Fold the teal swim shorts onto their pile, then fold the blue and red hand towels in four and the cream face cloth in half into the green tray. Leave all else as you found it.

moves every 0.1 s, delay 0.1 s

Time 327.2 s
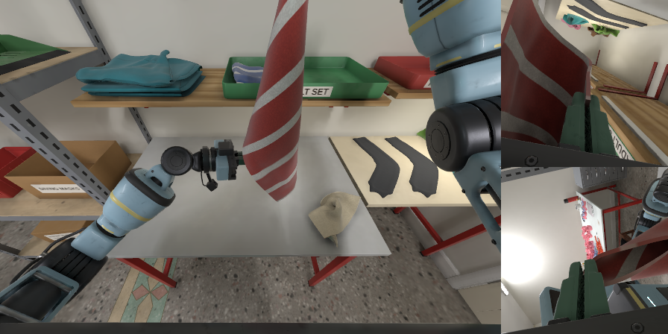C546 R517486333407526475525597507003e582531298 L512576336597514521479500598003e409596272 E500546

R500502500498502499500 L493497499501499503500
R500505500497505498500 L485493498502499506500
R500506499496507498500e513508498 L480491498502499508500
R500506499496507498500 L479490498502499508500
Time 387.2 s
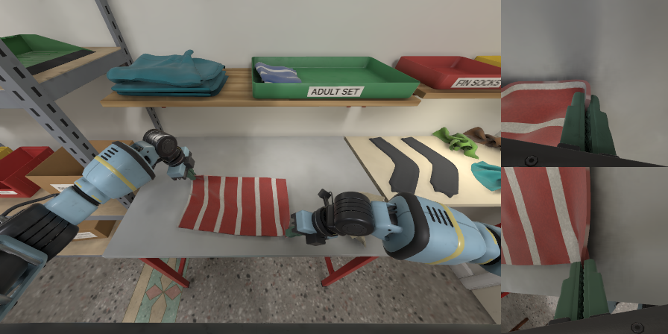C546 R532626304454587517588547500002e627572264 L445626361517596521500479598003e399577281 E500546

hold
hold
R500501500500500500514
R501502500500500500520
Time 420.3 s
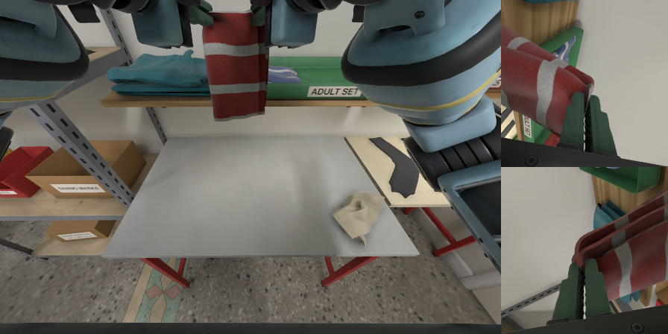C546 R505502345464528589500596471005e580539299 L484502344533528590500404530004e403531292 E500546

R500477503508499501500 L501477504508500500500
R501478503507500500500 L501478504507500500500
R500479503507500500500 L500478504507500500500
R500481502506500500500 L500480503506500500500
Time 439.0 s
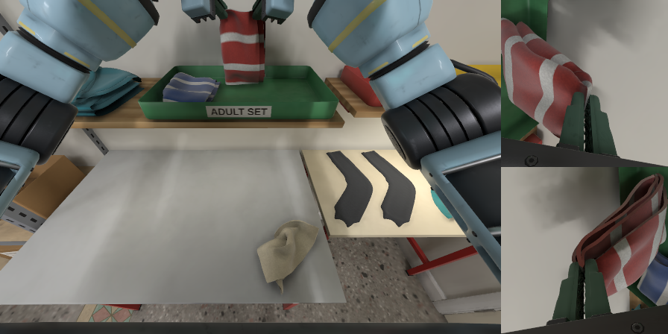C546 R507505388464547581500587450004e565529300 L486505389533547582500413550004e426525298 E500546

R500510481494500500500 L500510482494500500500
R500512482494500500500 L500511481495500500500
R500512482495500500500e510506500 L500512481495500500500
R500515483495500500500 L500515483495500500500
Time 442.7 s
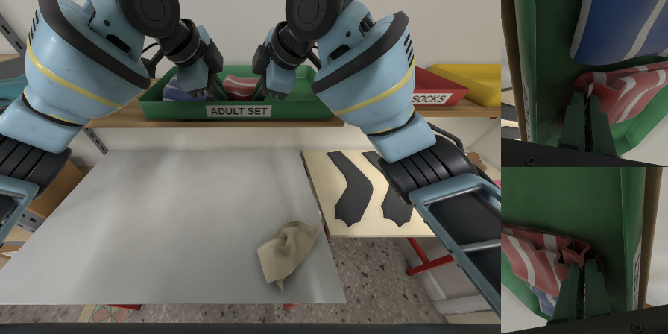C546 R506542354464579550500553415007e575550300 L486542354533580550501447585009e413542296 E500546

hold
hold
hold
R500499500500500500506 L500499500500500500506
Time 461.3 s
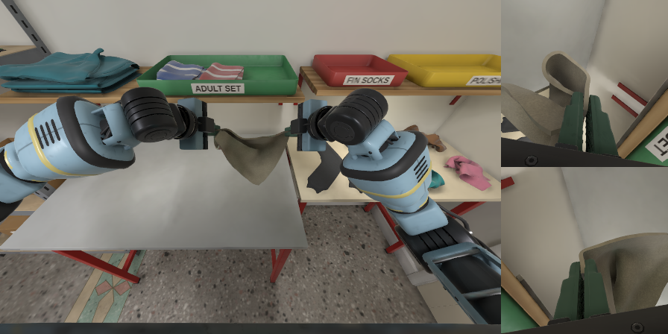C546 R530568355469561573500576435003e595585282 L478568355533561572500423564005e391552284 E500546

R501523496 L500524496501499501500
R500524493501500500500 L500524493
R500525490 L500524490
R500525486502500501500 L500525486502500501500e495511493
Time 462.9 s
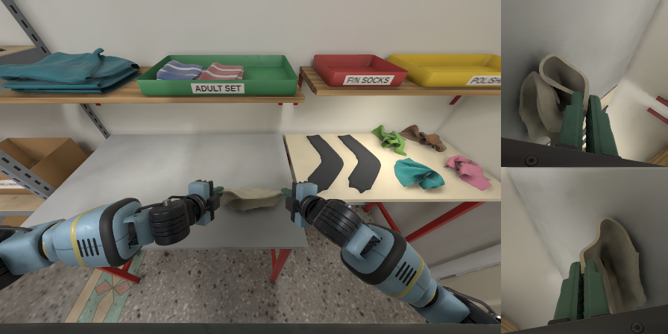C546 R530611332469556577500581442003e606608248 L478611332531555577500419558005e386578270 E500546

R500520490 L500520489501500501500
R500519491501500500500 L500519491502500501500
R500517492501500500500 L500517492
R500510495 L500510495
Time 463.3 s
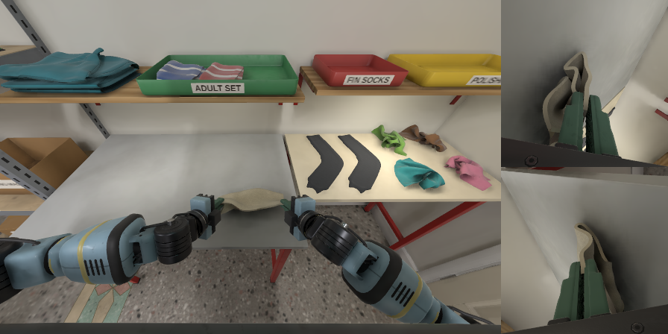C546 R530620327469554578500582443003e607610240 L478620327531554579500417556005e386583267 E500546

R500503499501500501500
hold
hold
hold
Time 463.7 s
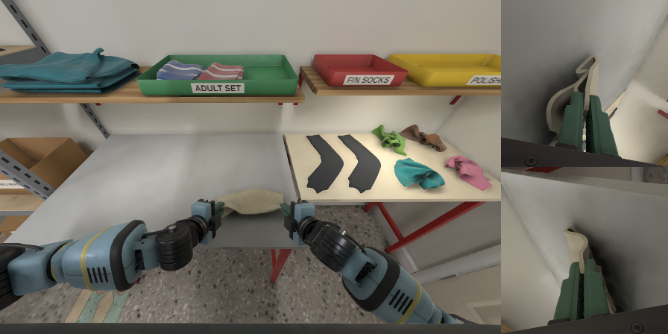C546 R530622326469553579500583444003e607611238 L478622326531553579500417556005e386584265 E500546

hold
R500499500
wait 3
L500500500500500500504
hold
L500500500500500500509
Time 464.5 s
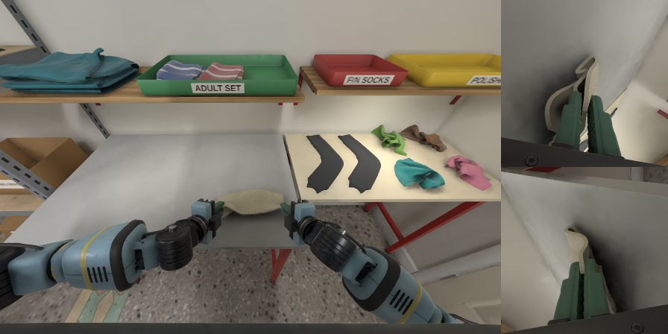C546 R530622326469553579500583444003e607611238 L478622326531553579500417556009e386584265 E500546

hold
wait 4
L497500501
L495500501
L495500501
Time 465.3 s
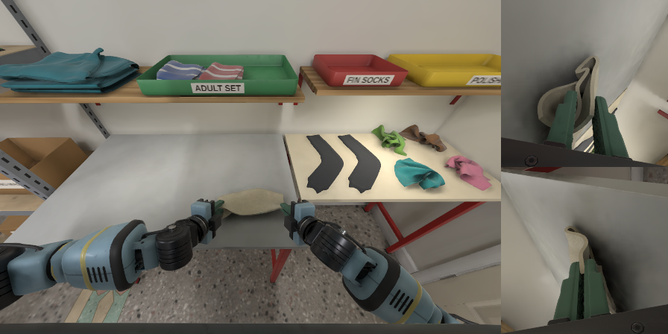C546 R530622326469553579500583444003e607611238 L478622326531553579500417556018e386584265 E500546

L496499501
L497497502
L499495503
L502496503
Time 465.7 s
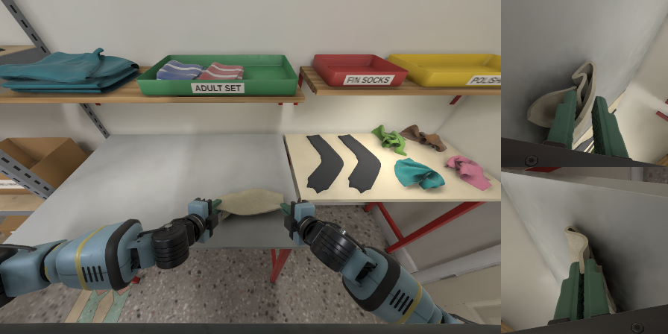C546 R530622326469553579500583444003e607611238 L476621327531553579500417556018e385583264 E500546

L505497502
L507498500
L508498499
L506499499
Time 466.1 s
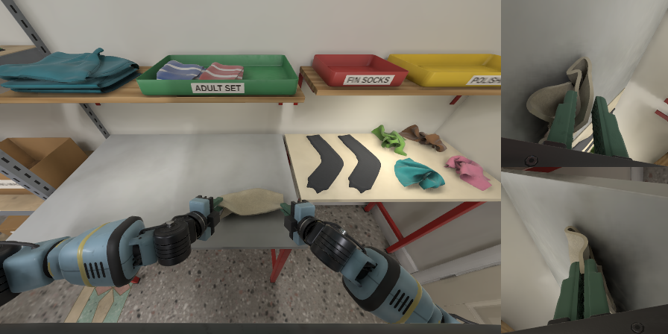C546 R530622326469553579500583444003e607611238 L477620328531553579500417556018e386583266 E500546

hold
hold
hold
L499501497
L499501495
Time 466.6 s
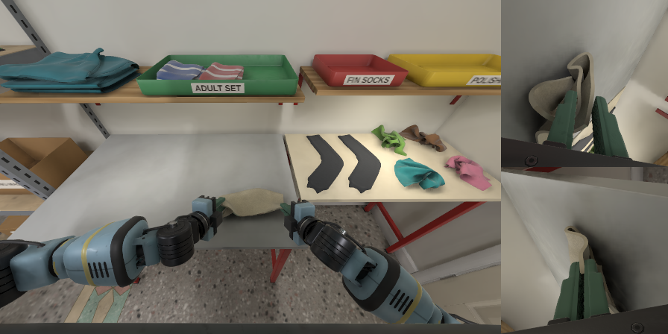C546 R530622326469553579500583444003e607611238 L479620327531553579500417556018e387584267 E500546

L499500493
L499498491
L500495491
L500494493
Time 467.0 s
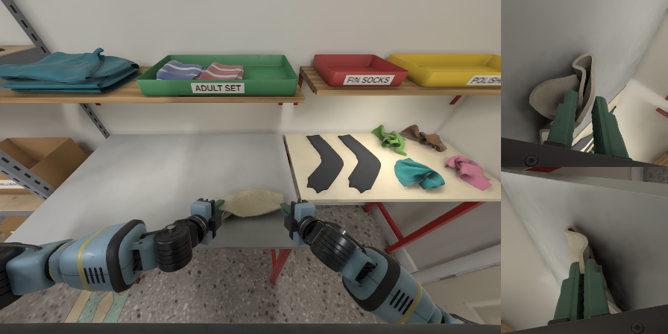C546 R530622326469553579500583444003e607611238 L479619324531553579500417556018e386584265 E500546

L500496496
hold
hold
hold
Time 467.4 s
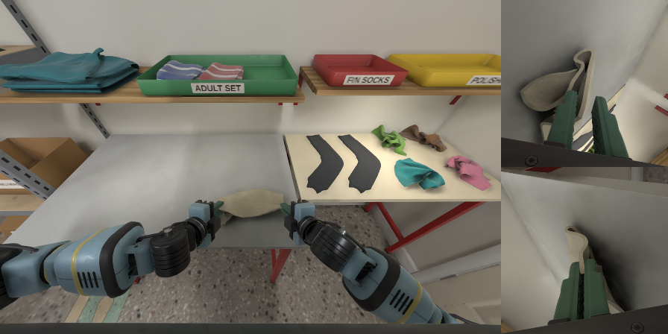C546 R530622326469553579500583444003e607611238 L479618322531553579500417556018e386584265 E500546

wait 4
L503499497500500499496
L505497495500500500491
L503498496
L501501499500500500497
hold
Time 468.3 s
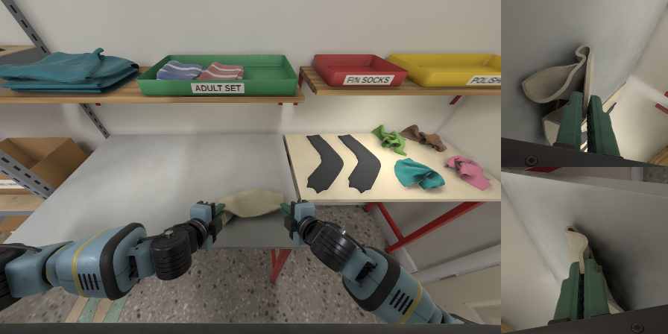C546 R530622326469553579500583444003e607611238 L480617321531553579500417556007e387585265 E500546

L500501500500500500505
hold
L500500499500500500495
hold
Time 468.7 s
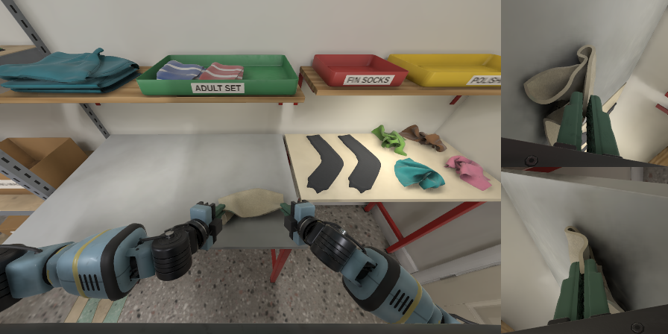C546 R530622326469553579500583444003e607611238 L480618321531553579500417556007e387585265 E500546

hold
hold
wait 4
R500493501 L499494503
R500485502 L499487506e498490506
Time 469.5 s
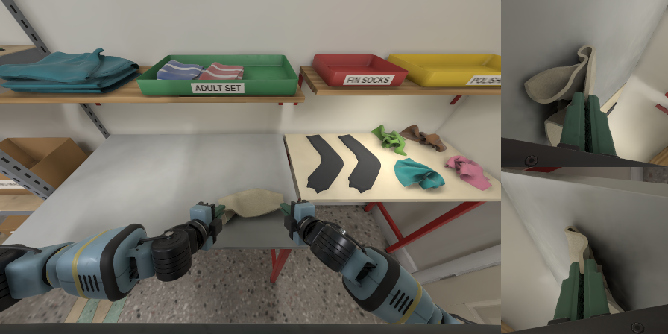C546 R530622326469553579500583444003e607611238 L480618321531553579500417556003e387585265 E500546

R500481504499500500500 L498484507499500500500e498487508
R500480505 L498484508
R500479506499500500500 L498483509499500500500
R501478506499501500500 L498480510499500500500
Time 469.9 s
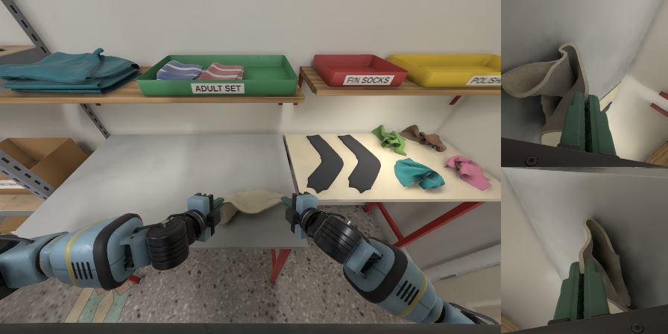C546 R530614328469554578500582443003e607609242 L479611324531554578500418557003e386581268 E500546

R501477507499501500500 L498480510
R500476508499500500500 L498479511499500500500
R500475509 L498478512498500500500
R500474509499500500500 L498478513
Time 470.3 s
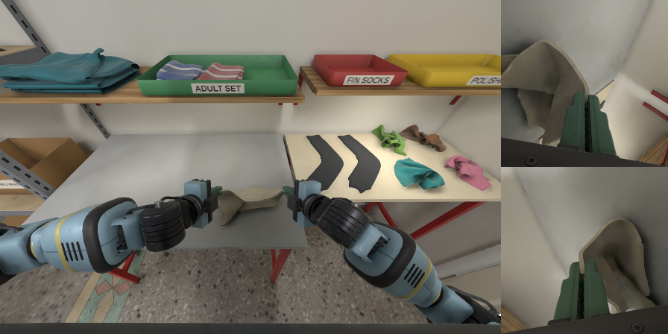C546 R530604331469555577500581442003e606607250 L478602329531555577500419558003e385576271 E500546

R500474510 L499477514
R501474512499500501500 L499476515499500500500e500482510
R501475513498500501500 L498476515
R501474514 L498475516499500500500
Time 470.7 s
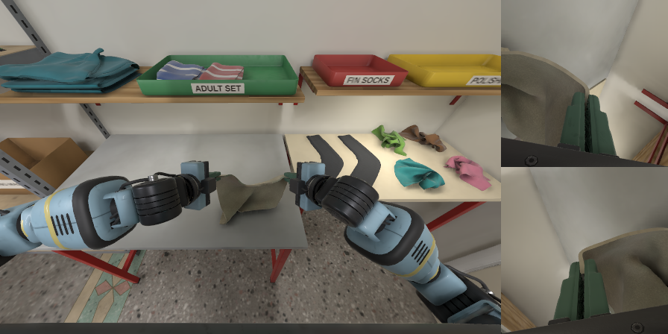C546 R531592336469557576500580440003e604602259 L477592335531557576500420559003e386569275 E500546

R500475515499500500500 L499476516498500500500
R501476515 L499476517
R501477515499500500500 L498477517499500500500
R500478516 L499478516
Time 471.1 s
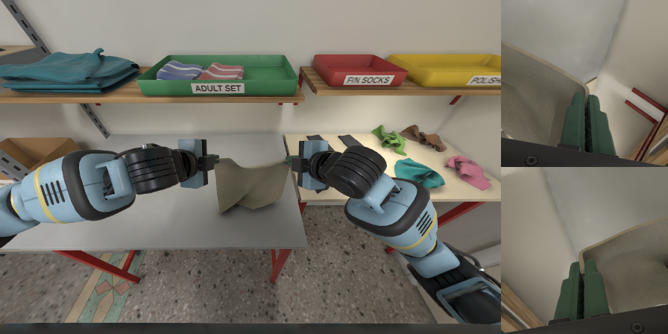C546 R531581342469558575500579439003e601597268 L477581342531558575500421561003e387562278 E500546

R499479516499500500500 L499479516499500499500
R500480516498501500500 L499481517498500500500
R500481516 L499482517
R500483516499500500500 L499483516499500500500
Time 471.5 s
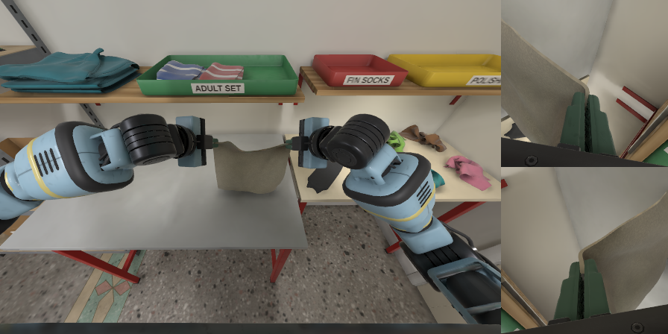C546 R531572349469560574500578437003e598590276 L476572349531560574500422563003e389557281 E500546

R500485516 L499484515
R500486515499500500500 L500486515499500500500e505488506
R500487515 L500488514
R500489513499500501500 L500489512499500500500
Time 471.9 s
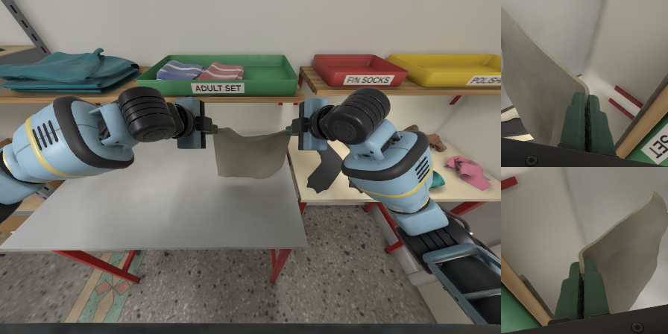C546 R531565356469561573500577436003e595584282 L476566356531560574500423563003e391552284 E500546

R500494507 L500493507
hold
hold
hold
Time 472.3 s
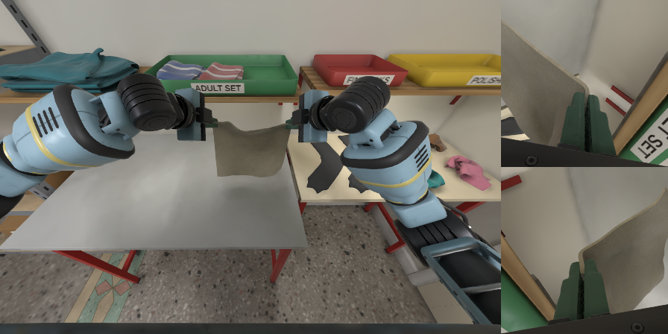C546 R531563359469561573500577436003e593582284 L476563359531561573500423564003e392550285 E500546

hold
hold
hold
hold
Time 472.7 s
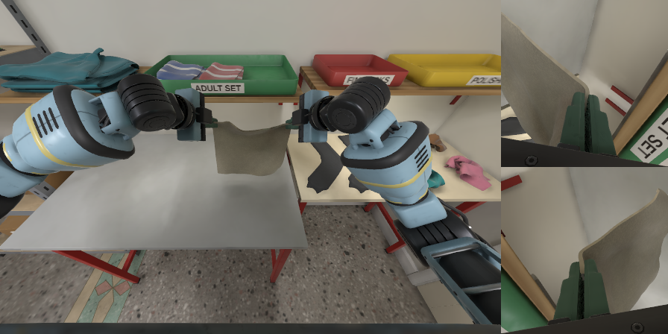C546 R531563358469561573500577436003e594582284 L476563359531561573500423564003e392550285 E500546

hold
hold
hold
hold
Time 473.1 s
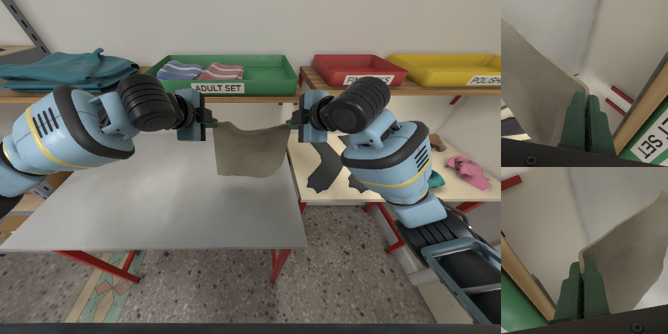C546 R531563358469561573500577436003e594582284 L476563359531561573500423564003e392550285 E500546

hold
hold
hold
hold
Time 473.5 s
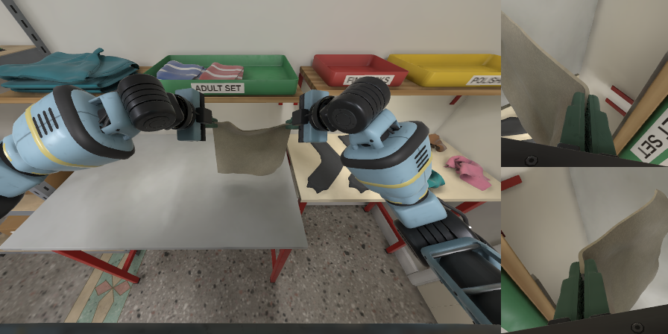C546 R531563358469561573500577436003e594582284 L476563359531561573500423564003e392550285 E500546

hold
hold
hold
hold
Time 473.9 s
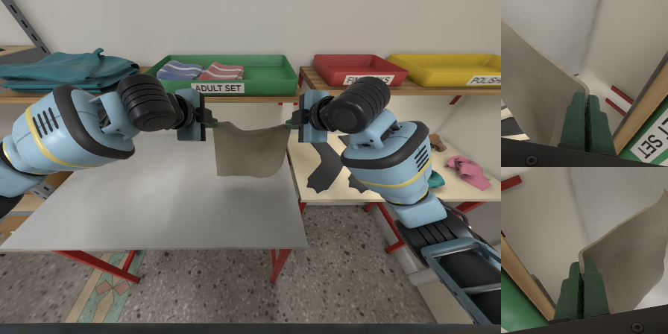C546 R531563358469561573500577436003e594582284 L476563359531561573500423564003e392550285 E500546

hold
hold
hold
hold
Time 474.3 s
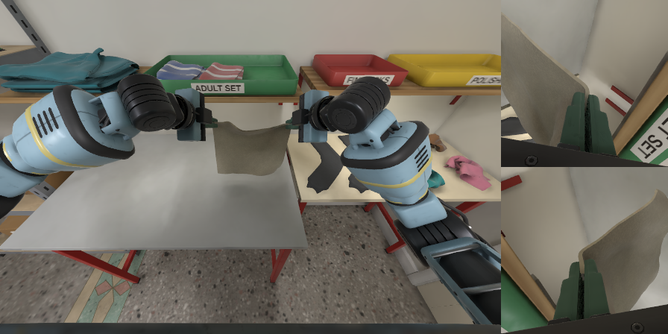C546 R531563358469561573500577436003e594582284 L476563359531561573500423564003e392550285 E500546

hold
hold
hold
hold
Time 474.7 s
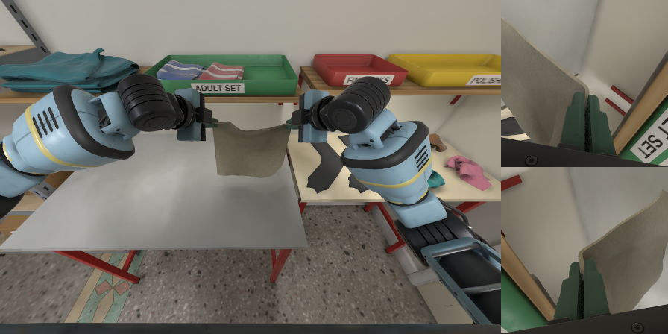C546 R531563358469561573500577436003e594582284 L476563359531561573500423564003e392550285 E500546

hold
hold
hold
hold
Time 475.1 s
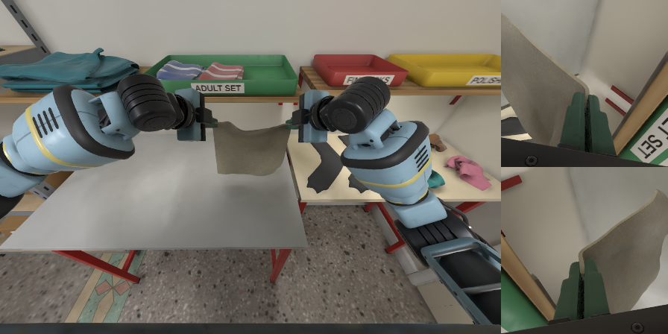C546 R531563358469561573500577436003e594582284 L476563359531561573500423564003e392550285 E500546

hold
hold
hold
hold
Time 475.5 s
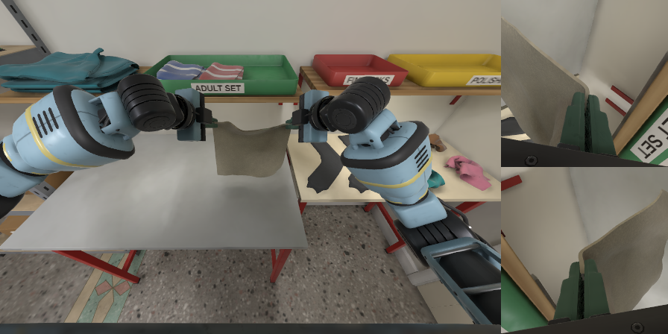C546 R531563358469561573500577436003e594582284 L476563359531561573500423564003e392550285 E500546

R501507505 L498508505
R501515508 L497515508
R501518508 L497518508
R501516505 L497516505
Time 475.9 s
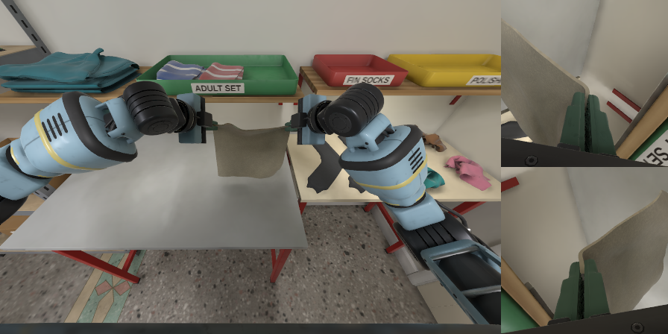C546 R531567361469561573500577436003e594583283 L475567361531561573500423564003e392552285 E500546

R501514502 L498515502
R500513500 L499513500
R500511495499500500500 L499510495499500500500
R500508488 L499508488
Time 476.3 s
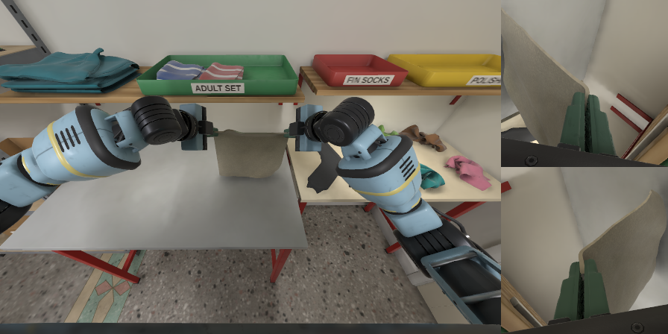C546 R531574361469561573500577436003e594586281 L475574362531561573500423564003e392555284 E500546

R500507481499501500500 L500507481499500500500
R500507477498501500500 L500507477498500500500
R501508476 L500507476
R500509477 L500509477
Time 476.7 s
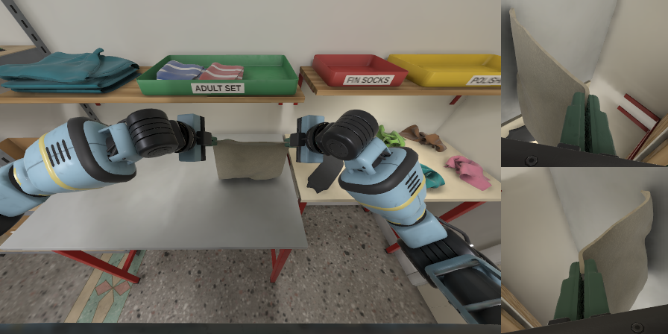C546 R531577353469562572500576435003e597589278 L474577353531562572500424565003e389557282 E500546

R500510478499500500500e504511488 L500511479499500500500
R500511479499500500500e503511487 L500511479
R500512480 L500512479499500500500
R500513479499500500500 L500513479
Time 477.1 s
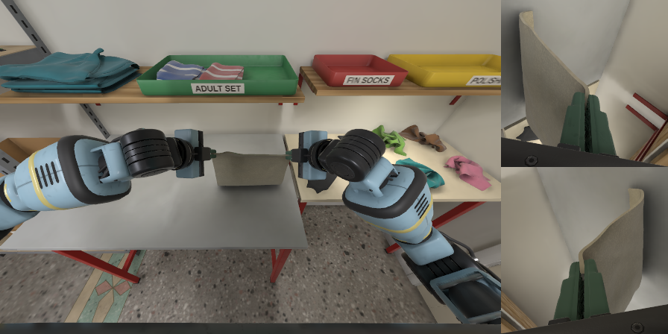C546 R531582344469563572500575434003e599594272 L474581344531562572500425566003e386560279 E500546

R500514479498500500500 L500514479498500500500
R500514480 L500515480e495504494
R500515481 L500516481
R500517482 L501517481
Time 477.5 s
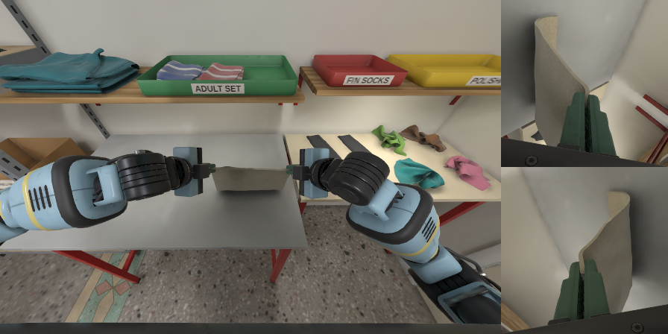C546 R531588335469564571500574433003e602598266 L474588335531564571500426567003e384563276 E500546

R500518482499500500500 L501518482499500501500
R500519483 L500519483
R500520483 L500520483499500500500
R500519484499500500500 L500520484
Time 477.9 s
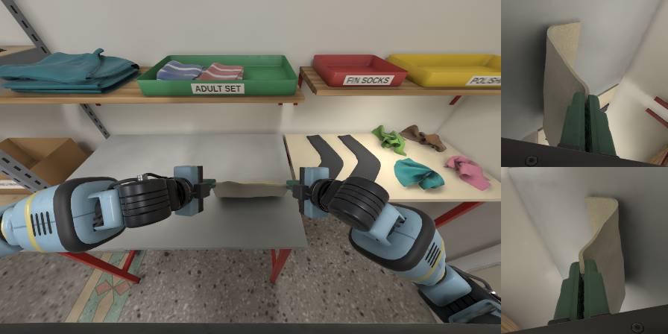C546 R531596327469564570500574432003e604602259 L474596327531564570500426568003e383567273 E500546

R501518485 L500519485499500500500
R500519485499500501500 L500519485
R500519486 L500519486
R500519487499500500500 L500519487499500500500
